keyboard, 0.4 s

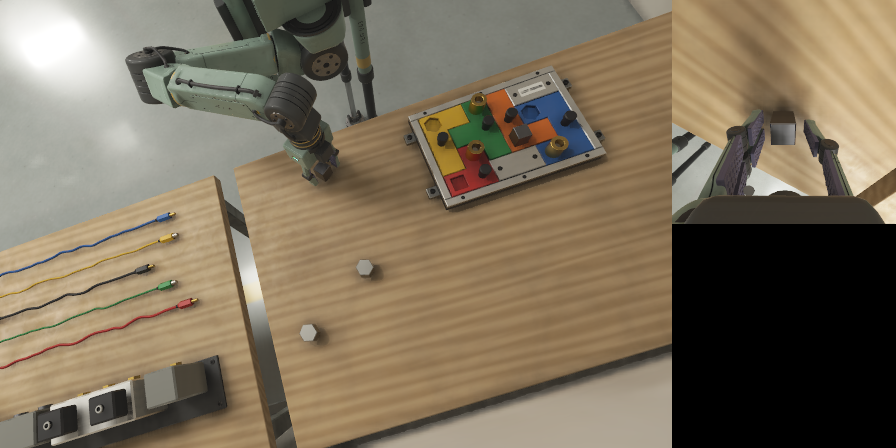R -154 736 359, 0 100 0, -60 0 -80, 51. Base. Camera 769, -16 94 29, 99 16 0

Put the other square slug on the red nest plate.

> x51
